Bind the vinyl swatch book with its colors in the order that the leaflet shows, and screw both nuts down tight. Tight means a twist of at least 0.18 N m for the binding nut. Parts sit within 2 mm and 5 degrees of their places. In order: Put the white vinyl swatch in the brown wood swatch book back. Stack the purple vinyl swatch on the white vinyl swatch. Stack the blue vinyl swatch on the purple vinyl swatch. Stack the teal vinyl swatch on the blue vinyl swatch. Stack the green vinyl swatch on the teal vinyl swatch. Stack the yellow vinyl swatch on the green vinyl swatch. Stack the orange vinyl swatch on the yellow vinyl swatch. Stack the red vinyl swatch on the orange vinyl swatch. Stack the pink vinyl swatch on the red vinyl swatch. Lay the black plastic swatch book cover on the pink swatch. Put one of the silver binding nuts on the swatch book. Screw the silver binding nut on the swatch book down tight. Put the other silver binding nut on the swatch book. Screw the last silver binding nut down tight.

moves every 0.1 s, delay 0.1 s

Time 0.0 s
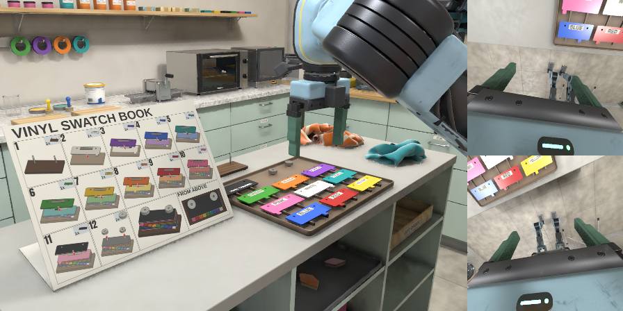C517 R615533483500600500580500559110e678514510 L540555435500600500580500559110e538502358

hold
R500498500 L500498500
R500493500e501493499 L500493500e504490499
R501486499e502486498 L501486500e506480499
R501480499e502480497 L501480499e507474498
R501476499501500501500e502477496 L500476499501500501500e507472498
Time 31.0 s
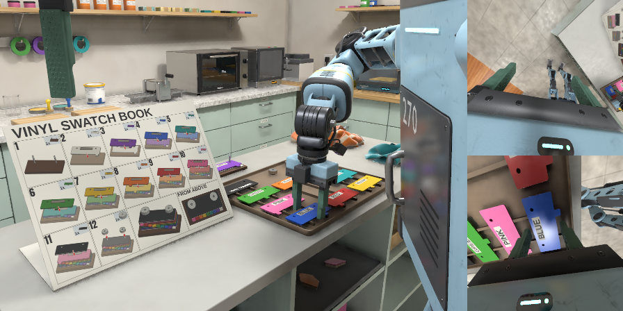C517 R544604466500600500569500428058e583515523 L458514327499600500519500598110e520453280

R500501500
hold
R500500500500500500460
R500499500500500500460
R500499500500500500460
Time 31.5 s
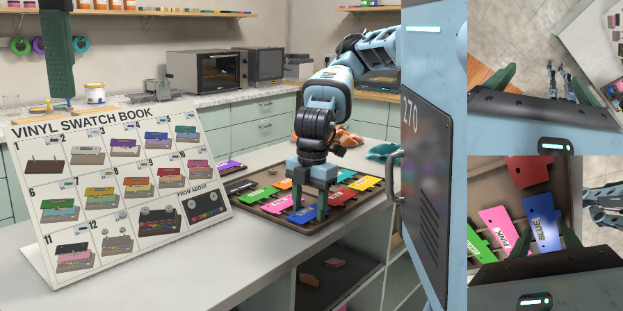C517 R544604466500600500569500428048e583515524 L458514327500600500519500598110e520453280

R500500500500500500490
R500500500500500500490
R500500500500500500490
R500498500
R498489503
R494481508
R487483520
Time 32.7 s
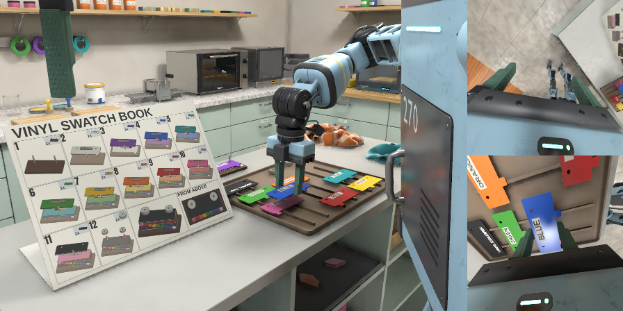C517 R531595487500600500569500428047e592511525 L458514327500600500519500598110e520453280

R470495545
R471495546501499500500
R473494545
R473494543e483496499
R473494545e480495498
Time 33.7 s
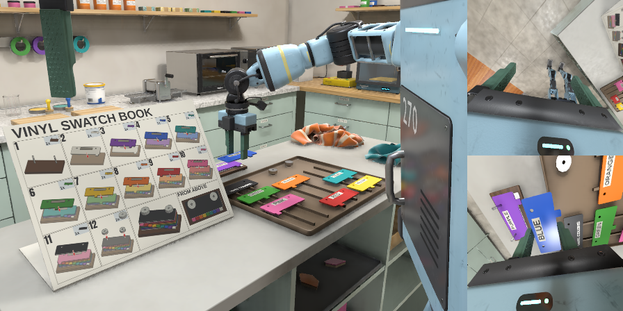C517 R500590537500600500570500428047e570510521 L458514327499600500519500598110e519453280

R480500529
R486502523
R493507513
R498510504
R500507501
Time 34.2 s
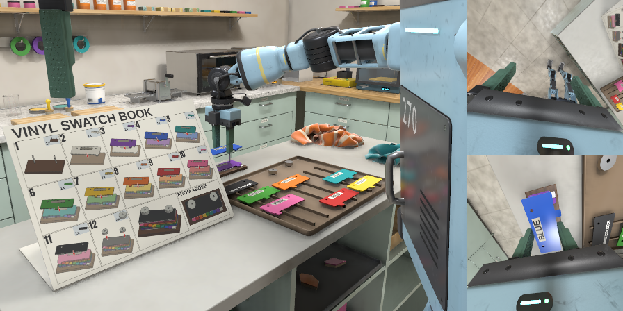C517 R492591549500600500570500428047e558514516 L458514327499600500519500598110e519453280

hold
hold
hold
R500502498
R500504496
R500505497
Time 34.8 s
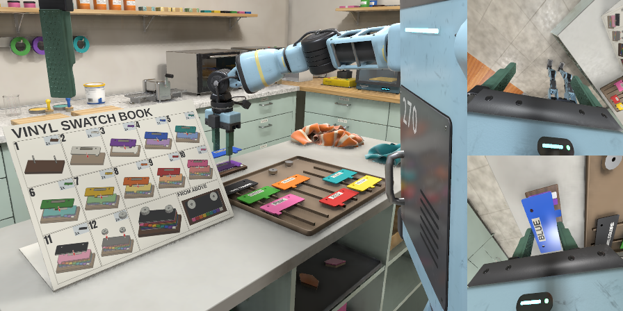C517 R492593549500600501570500428047e558515516 L458514327500600500519500598110e519453280

R500505499
R500504500
R500502500
hold
hold
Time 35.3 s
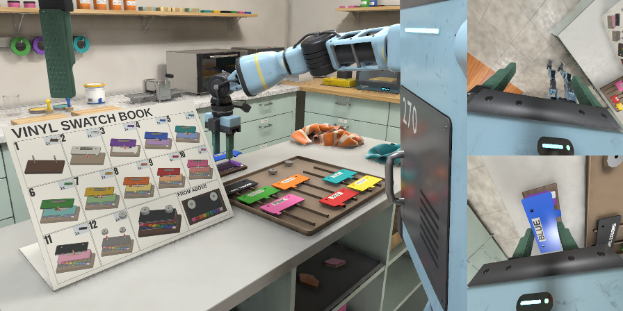C517 R492595548500600501570500428047e558515516 L458514327500600500519500598110e519453280

R500500500
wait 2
R500501501
R500502501
R501504500
R501506500
R501507501
R500508500
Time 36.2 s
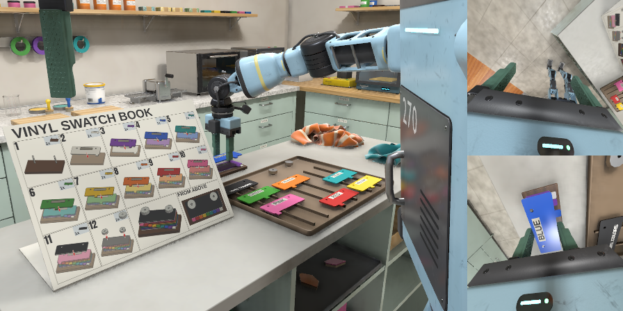C517 R492597549500600501570500428047e557517515 L458514327500600500519500598110e519453280

R499507500
R499509500
R499512500
R499514500
R499507501499500500500
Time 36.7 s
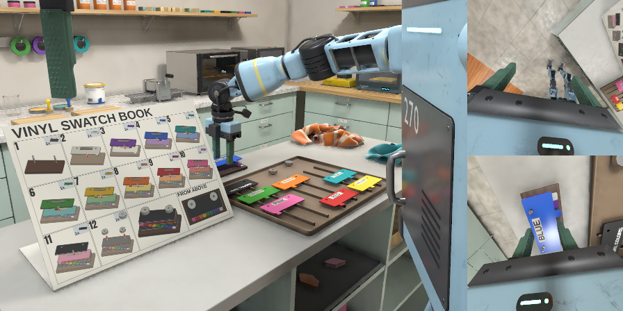C517 R492602549500600501570500428047e555520514 L458514327500600500519500598110e519453280

R500504500
R501504499
R500503499
R500503500
hold
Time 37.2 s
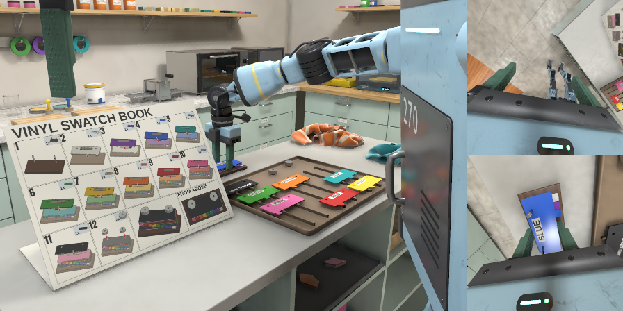C517 R492603549500600500570500428047e555520513 L458514327500600500519500598110e519453280

hold
R500503500500500500514
R500503500500500500511
hold
hold
hold
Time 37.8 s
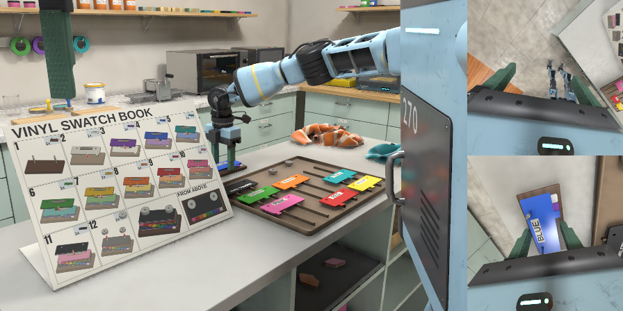C517 R492604549500600500570500428058e555521513 L458514327500600500519500598110e519453280

hold
R500498500
R500489500
R502477500
R513471497
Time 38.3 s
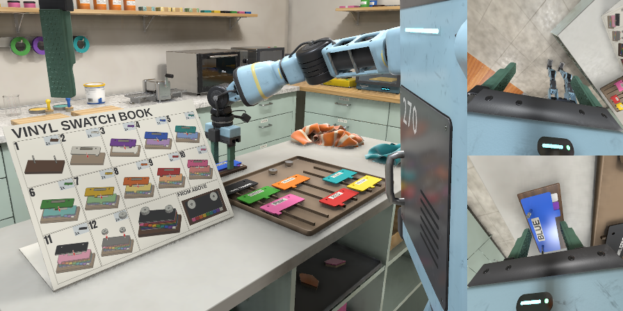C517 R492600549500600500570500428058e557518515 L458514327500600500519500598110e519453280

R525472494
R539483490e548481519
R548495487500499500500
R552502485
R552504486
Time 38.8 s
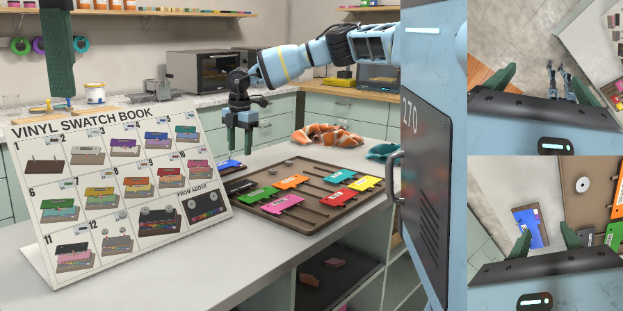C517 R511591544499600501570501429058e584510524 L458514327500600500519500598110e519453280

R550503487
R549502488499499499500
R550502487
R551503487
R551503487e550502489
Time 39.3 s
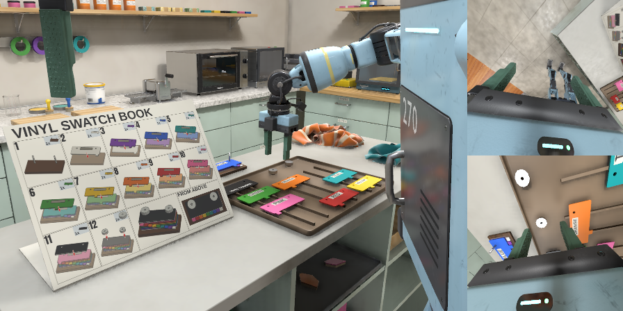C517 R538592537500600500571500430058e613510523 L458514327500600500519500598110e519453280

R551504487e550503485
R550504487499499500500e548501482
R550504488e544498480
R544501490e542498478
R540503492e535498479
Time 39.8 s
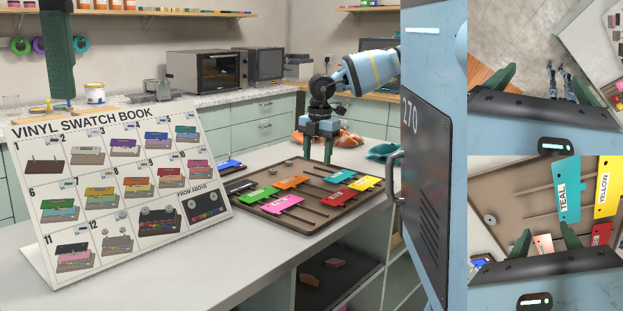C517 R566594530500600500572500430058e638510513 L458514327499600500519500598110e520453280

R530507493
R519511494
R509513497
R503511499
R500507499
